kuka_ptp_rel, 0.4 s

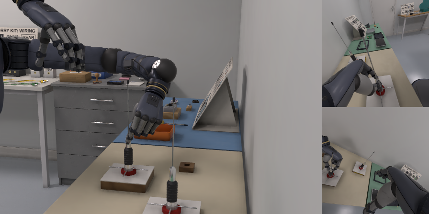R joints 112 28 -77 104 -101 99 -107, 508 -60 349, 0 0 -100, 100 0 0, 96, tips 15 -12 123, 21 106 124, 4 106 125, -13 107 122, -28 104 102. L joints 83 41 -83 74 123 -69 -26, 566 140 129, -38 -21 -90, -50 87 1, 2, tips 16 -34 125, 16 -58 126, 7 -45 63, -10 -42 56, -22 -41 51. Torso joints 676. Camera 1081 -709 450, -43 87 -23, 89 45 1

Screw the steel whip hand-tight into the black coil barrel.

R: PTP_REL {A1 0.09, A2 -0.12, A3 0.01, A4 0.05, A5 0.04, A6 0.10, A7 0.15}
L: PTP_REL {A1 0.84, A2 -15.93, A3 1.72, A4 -24.32, A5 1.16, A6 -25.96, A7 -28.13}
L: GRIP(0.0)
